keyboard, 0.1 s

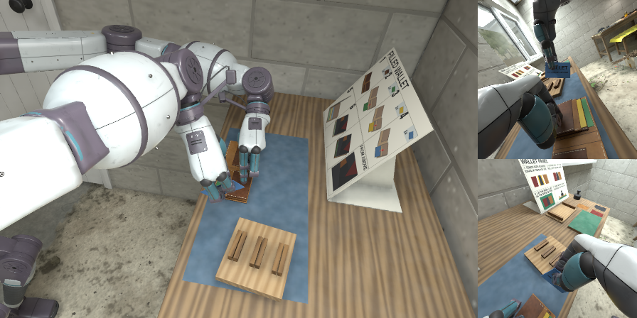R 0 504 469, 32 92 23, 11 21 -97, 0, tips 22 51 153, 29 66 155, 6 67 154. L 50 602 587, -4 94 -34, -2 34 94, 0, tips 30 -54 100, 26 -60 154, 8 -54 94. Base. Camera 632, 4 67 74, 100 -5 0

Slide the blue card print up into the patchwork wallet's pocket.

R> a1 f1 w2 i2 e3 l1
